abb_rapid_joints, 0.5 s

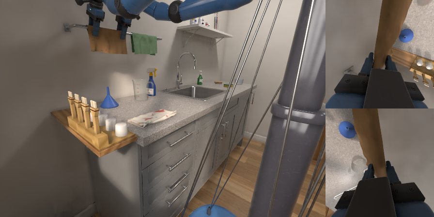R joints -16 74 44 -7 -92 -76, 812 -32 1341, 44 1 -90, 90 1 44, 37. L joints -7 69 56 -3 -98 -84, 811 144 1341, 44 1 -90, -90 -1 -44, 37. Torso joints 829. Base. Camera -111 573 1199, 64 -70 -31, -74 -68 1
T_ROB_R: MoveAbsJ [-16.2,73.8,43.9,-6.8,-92.1,-76.4], vmax, fine, tool0;
T_ROB_R: g_MoveTo 36.7;
T_ROB_L: MoveAbsJ [-6.6,68.5,55.9,-3.3,-98.2,-84.1], vmax, fine, tool0;
T_ROB_L: g_MoveTo 36.7;
Set_torso [828.5];
Set_base [0.0,0.0,0.0];

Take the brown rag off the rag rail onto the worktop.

T_ROB_R: MoveAbsJ [-16.2,73.2,45.2,-6.8,-92.9,-76.4], vmax, fine, tool0;
T_ROB_R: g_MoveTo 36.0;
T_ROB_L: MoveAbsJ [-6.6,68.0,56.9,-3.2,-98.9,-84.0], vmax, fine, tool0;
T_ROB_L: g_MoveTo 36.0;
Set_base [-0.1,0.1,0.0];
